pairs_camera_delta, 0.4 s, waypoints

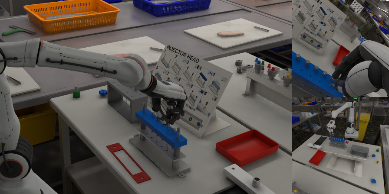R 78 79 1496, 9 85 53, 83 -35 43, 0, tips 21 55 176, 34 76 178, 9 75 177, -15 59 81, -30 58 74. Base. Camera 1811, 4 -89 -46

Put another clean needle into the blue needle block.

position x=+0 y=+19 z=+10 grip=+1 thumb thumb_x=+1 thumb_y=+7 thumb_z=-2 index index_x=-1 index_y=-4 index_z=-1 middle middle_x=+0 middle_y=-2 middle_z=-1 ring ring_x=+0 ring_y=+0 ring_z=+0 little little_x=+1 little_y=+0 little_z=+1 | base forward=+0 left=+0 turn_left=+0.0
